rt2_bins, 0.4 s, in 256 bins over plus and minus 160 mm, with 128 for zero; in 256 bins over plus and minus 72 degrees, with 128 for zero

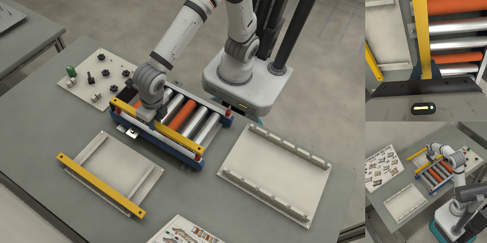R 552 -69 960, 0 0 -100, -100 -2 0, 23. Base. Camera 911 269 1722, -46 -29 -84, -56 83 2

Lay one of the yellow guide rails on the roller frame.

0 128 128 120 128 128 128 226 128 128 128
